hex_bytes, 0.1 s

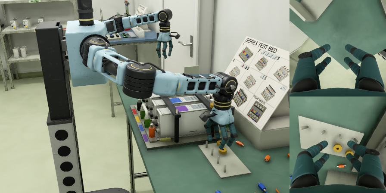R 254 577 944, 0 100 0, -45 0 89, 45, tips 19 -31 131, 19 30 131, -19 30 131, -19 -31 131. L 100 448 1681, -2 100 2, -50 1 -86, 33, tips 19 25 131, 19 -25 131, -19 -25 132, -19 25 131. Base. Camera 645, -1 39 92, 100 3 0

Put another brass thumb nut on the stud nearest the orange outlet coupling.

7FD7FD88D8118197FF979800800800800800800800800800800800800800800800800800800B2C800800800800800800800800800800800800800800800
